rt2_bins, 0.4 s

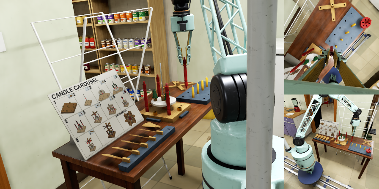R 357 -711 244, 0 -2 -100, -96 -30 0, 16. Base. Camera -14 801 579, 37 -87 -31, -93 -36 -11

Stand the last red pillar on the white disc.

0 130 198 113 128 128 129 255 128 128 128
